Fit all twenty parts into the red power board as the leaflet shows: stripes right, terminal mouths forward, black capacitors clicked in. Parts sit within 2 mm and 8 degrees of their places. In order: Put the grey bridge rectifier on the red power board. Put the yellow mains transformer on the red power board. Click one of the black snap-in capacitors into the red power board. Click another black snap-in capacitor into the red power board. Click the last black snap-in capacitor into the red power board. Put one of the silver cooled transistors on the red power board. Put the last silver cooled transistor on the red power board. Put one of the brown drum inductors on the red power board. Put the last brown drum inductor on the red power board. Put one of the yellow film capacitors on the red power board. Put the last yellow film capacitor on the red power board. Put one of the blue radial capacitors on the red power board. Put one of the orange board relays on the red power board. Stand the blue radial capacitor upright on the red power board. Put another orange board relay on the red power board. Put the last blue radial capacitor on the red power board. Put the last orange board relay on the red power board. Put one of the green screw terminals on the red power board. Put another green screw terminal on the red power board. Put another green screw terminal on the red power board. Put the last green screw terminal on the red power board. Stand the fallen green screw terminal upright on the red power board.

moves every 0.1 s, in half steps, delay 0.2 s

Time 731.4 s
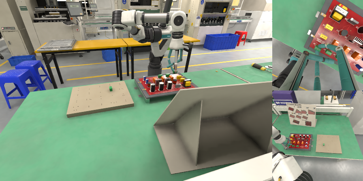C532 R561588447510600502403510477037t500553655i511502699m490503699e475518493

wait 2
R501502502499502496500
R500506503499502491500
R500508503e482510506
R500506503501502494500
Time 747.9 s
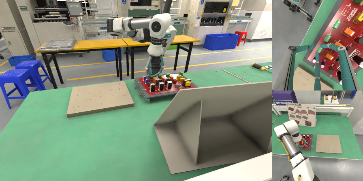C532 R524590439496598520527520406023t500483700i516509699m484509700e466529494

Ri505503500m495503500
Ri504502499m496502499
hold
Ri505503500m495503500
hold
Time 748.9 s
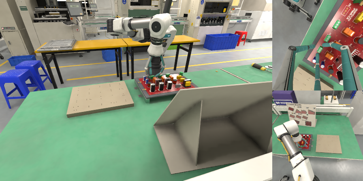C532 R524590439497598520527520406034t500483700i523513700m477513700e466529494

R500480503t500490500
R502464503499496498500t500486500i503502500m496502500
R515452504499476496500
R528454507499452491500i503502500e521484492
R543464508498426487500
R551472509498408484500
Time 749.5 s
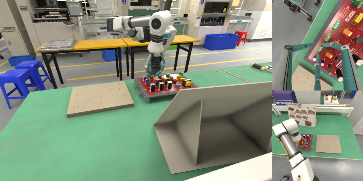C532 R524586439497598519530519407046t500470700i525514700m474514700e467528495

R555480511498398484500
R554486510498394484500e524510482
R551490509498394484500e523510483
R549490509498392484500e521510485
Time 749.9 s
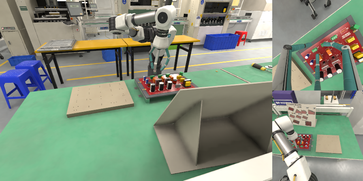C532 R531582440496599517570514430048t500469700i527515700m473515700e470526493

R549492509498390484500e522496489
R547496510499390486500e520492493
R547496510498390487500e520492493
R547496510498390487500e521506487
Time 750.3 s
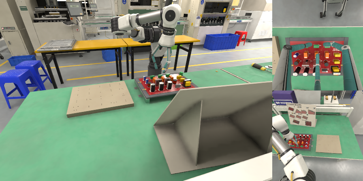C532 R539581441496599514598506482048t500469700i527515700m473515700e474527491

R544498510499390488500e519514486
R545498507499390488500e523516483
R544496510497388490500e523516483
R544496510497388490500e525512484
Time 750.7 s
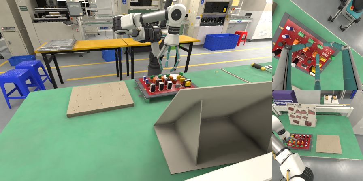C532 R547581442496599510591499542049t500469700i527515700m473515700e477526489

R546498509497390492500
R549498509498390494500e528512484
R548498512498390494500e527496490
R549500509498390494500e527490493
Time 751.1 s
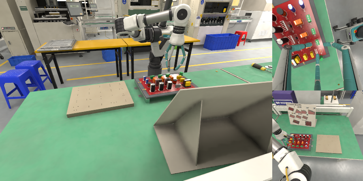C532 R554581443496600507549496587049t500469700i527515700m473515700e481528487

R550500511496390495500
R551500509498392497500
R553500511498398497500
R553502508499406498500e535514484
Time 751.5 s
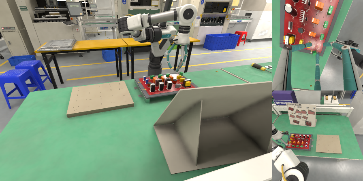C532 R561581444496600504490496599049t500469700i527515700m473515700e485526486

R549502509497418500500e531510488
R544504510497432500500e531510488
R533512508497454500500e520512490
R521518505500472500500
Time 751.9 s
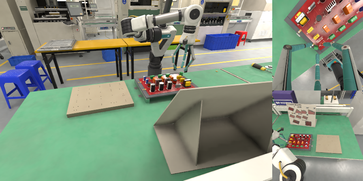C532 R569581445496600500440497580049t500469700i527515700m473515700e491528483

R510516503
hold
hold
hold
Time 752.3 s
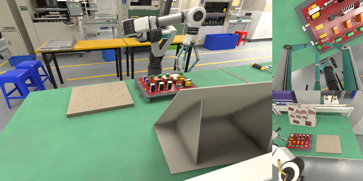C532 R573584445496600499425497566049t500469700i527515700m473515700e494529482

hold
R501510502499500498500t500505500i495497500m505497500
R500522500
R500532500499498498500t500505500m505497500
R500534500i497499499m504498499
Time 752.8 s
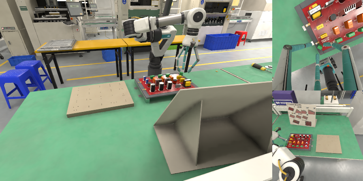C532 R574585445496600499424498565047t500470700i526515700m474515700e493530482

R501526502t500508498i490495497m510495497
R501518502t500503499i497498499m504498499
R501510502t500508498i491494498m510495498
Rt500497501i504502502m495503502
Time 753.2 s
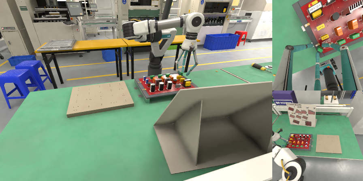C532 R573590445497600499424498565032t500477699i519511699m481510699e492533482

hold
hold
hold
hold
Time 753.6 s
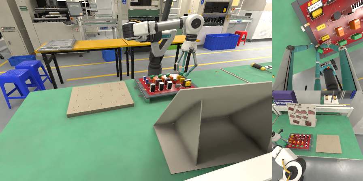C532 R573592445497600499424498565028t500478699i517510699m482510699e492534482

Rt500503501i493496499m508495499
hold
Rt500503500i493496499m508495499
Ri493496498m508496498
Ri493496499m508496498
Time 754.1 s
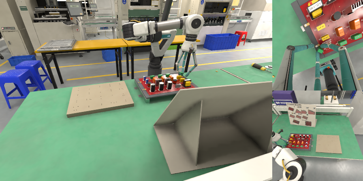C532 R573592445497600499424499565023t500479700i514508699m486508699e492534482

Ri492497498m509496497
hold
Rm508499498
hold
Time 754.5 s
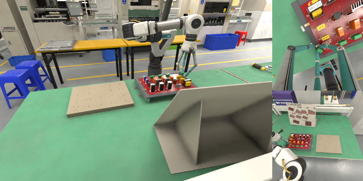C532 R573592445497600499424498565017t500481699i512505699m489505699e492534482

hold
R502478503
R500460503500502500500
R490442500500514497500e496474508
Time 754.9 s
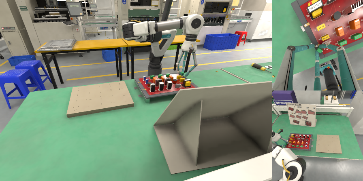C532 R573592445497600499424498565017t500481699i512505699m489504699e492534482

R475438496501530494500m507500498
R451452491502554493500
R435468486503576490500
R427484484505592489500e433502524
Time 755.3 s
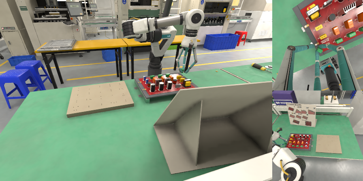C532 R572585445498600499428499569017t500481699i512505699m489504699e491530483

R425492483506600488500e432508525
R429494485509604489500e434504528
R435494486512606489500
R438496486513606491500
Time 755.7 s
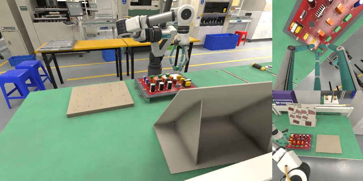C532 R562581442504600501466500594017t500481699i512505699m489505699e481530486

R443498487516606491500
R443498487517608490500e453508524
R445498489520608490500e454506526
R445498489521608492500e457504526
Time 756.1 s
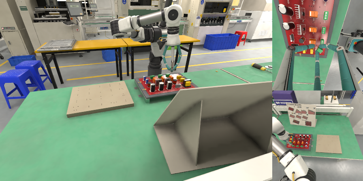C532 R552581439511599503524494597017t500481699i512505699m489505699e472531491

R445498489524608492500e459510525
R447498489526606491500e464512522
R447498489529606492500e465508523
R449496488530606493500
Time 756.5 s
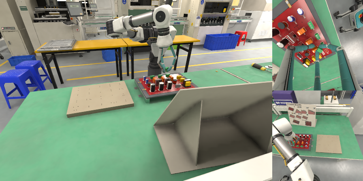C532 R543581437519598506574482565017t500481699i512505699m489505699e464531495

R449496488532606494500
R447498489534606495500
R447498489536606496500e474510519
R447498489539604496500e477502519
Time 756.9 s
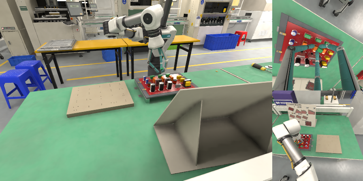C532 R535581434528596508596472509017t500481699i512505699m489505699e458532499

R450498489541602495500
R449498491544602495500
R447500489545602497500
R447500489548600497500
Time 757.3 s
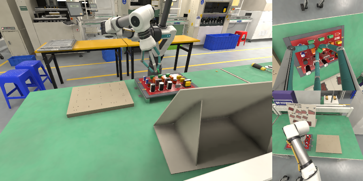C532 R527581432535593510582474449017t500481699i512505699m489505699e454533502

R447500489549600499500e490504507
R447500489550598498500e491498509
R446502487552596499500
R445502489554596500500
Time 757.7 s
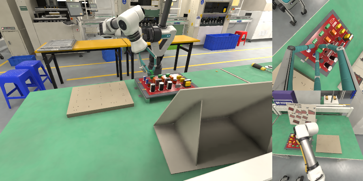C532 R519581430543590512540493409017t500481699i512505699m489505699e451534505

R442506488557594500500
R442508488557592500500
R439510488558590502500e504502495
R436512487558588502500e509498491
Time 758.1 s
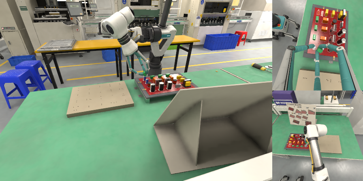C532 R510582427550586513488522403017t500481699i512505699m489505699e450534506

R435518486560586503500
R438526486558582502500
R445536489556574501500
R457548492546560501500
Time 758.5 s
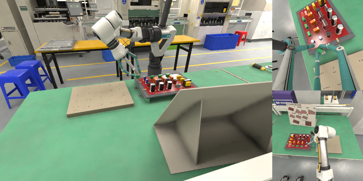C532 R500584425556582515445550433017t500481699i512505699m489505699e450534506

R472556496536544501500
R487554499521528502500
R495550504
R497534502
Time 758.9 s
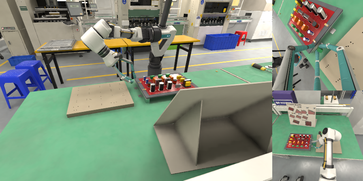C532 R493591423561578516427563472017t500481699i512505699m489505699e451537504

R494520502501502504500
R497500502494500519500e505488496
R501490504490500537500
R506480505487500549500
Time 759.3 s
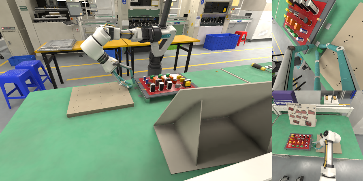C532 R491598422561578516425563480017t500481699i512505699m489505699e450539504

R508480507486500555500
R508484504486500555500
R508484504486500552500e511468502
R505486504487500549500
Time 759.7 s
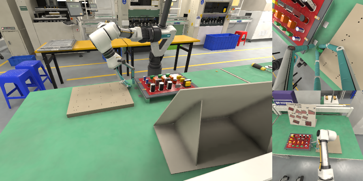C532 R490597422542590511413543477016t500481699i512504699m489505699e449535507

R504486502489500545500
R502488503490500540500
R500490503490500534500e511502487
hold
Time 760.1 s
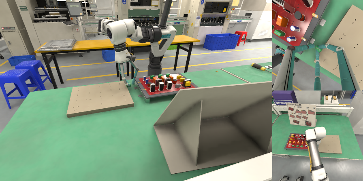C532 R489596422515599504405516474014t500481699i510504698m491505698e450530507

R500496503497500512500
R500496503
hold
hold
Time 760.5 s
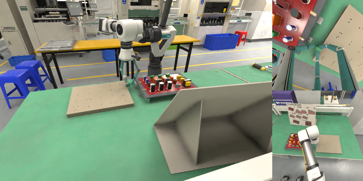C532 R488596422501600500403501474015t500481699i510504698m490505698e451530507

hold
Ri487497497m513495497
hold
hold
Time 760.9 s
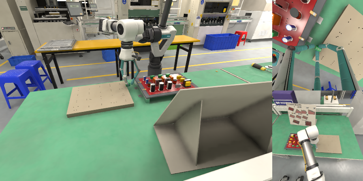C532 R488595422500600500403500474016t500481699i512504698m489505699e451530507

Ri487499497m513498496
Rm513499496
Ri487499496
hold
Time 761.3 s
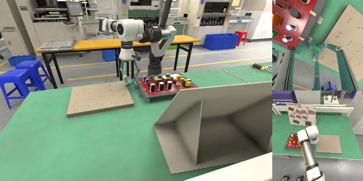C532 R488595422500600500403500474015t500481699i511502699m489503700e451530507

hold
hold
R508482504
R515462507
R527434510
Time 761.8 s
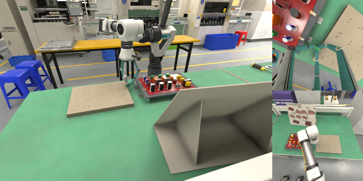C532 R488595422500600500403500474015t500481699i511502699m489503700e451530507

R542416514
R569416524500500497500e529462489
R600430536e532464486
R625448545502500496500e535462487
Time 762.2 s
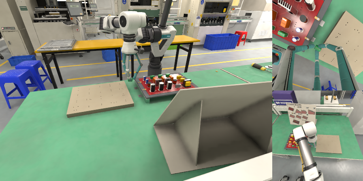C532 R492586423500600499403500474015t500481699i511502699m489503700e452527506

R637464551502500496500
R642478552504500495500
R643486554502500493500
R644492551e545478477
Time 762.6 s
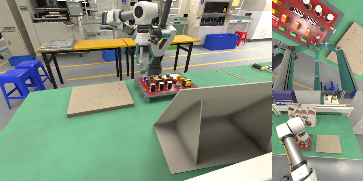C532 R512578430502600500403502474015t500481699i511502699m489503700e457521505

R644496551502500493500e551476475
R644498551e557476473
R643502549501500494500e562476472
R636510547501500494500e565480470
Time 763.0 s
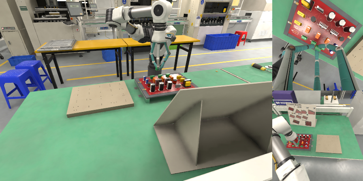C532 R535577438504600501404505474015t500481699i511502699m489503700e465516501

R624516541e560486474
R592532531502500496500
R560546521
R529548513
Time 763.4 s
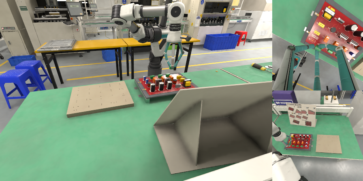C532 R556579445506600502404507474015t500481699i511502699m489503700e475512497

R513540508
R504526505
hold
R500504503499500498500
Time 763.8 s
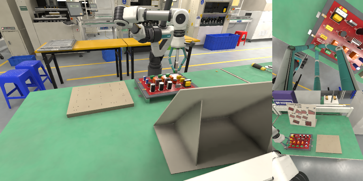C532 R562586447507600502404508474015t500481699i511502699m489503700e478513494

hold
hold
hold
R501500502500502497500
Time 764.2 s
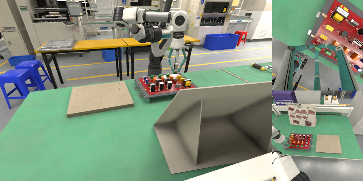C532 R561588447508600502404508474015t500481699i511502699m489503700e478514494

R501504502503502490500
R500506500505502489500
R498508501
R501506502
R502504503
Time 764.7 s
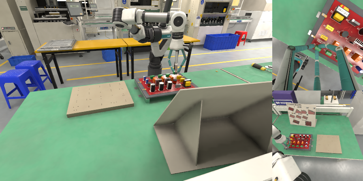C532 R562589447511599503404512475015t500481699i511502699m489503700e476516494

R502504503
R502506503
R502506503
R501506502
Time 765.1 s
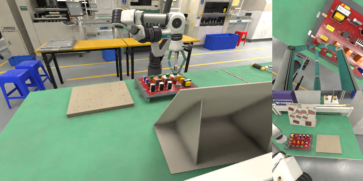C532 R562590447513599504404514475015t500481699i511502699m489503700e475517494

R501504502
hold
hold
hold
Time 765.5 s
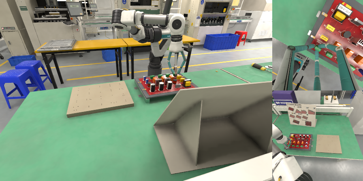C532 R562591447513599504404514475015t500481699i511502699m489503700e475517494

hold
R502500503i490499497m510499497
R504502502i497500499m503500499
R502500503i501500500m499500500
R501498502t500498500i501501500m499501500
Rt500497500i502501500m499501500
Rt500496500i502502500m498502500
Rt500496500i503502500m497503500
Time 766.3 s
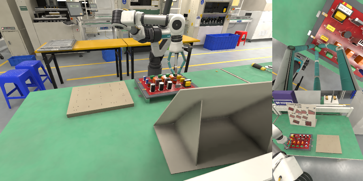C532 R562592447513599504404514475018t500479699i513503699m487503700e475518494

Rt500499500i504503500m496503500
Rt500502500i504505500m495505500
Rt500504500i503505500m497504500
hold
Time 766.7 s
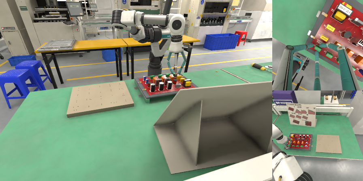C532 R562591447513599504404514475026t500476700i517505699m484506700e475518494

Rt500501500i500502500
R501486504t500494500i505504500m495504500
R501468504t500489500i509506500m491506500e505486504
R498438501t500484500i514508500m487508500
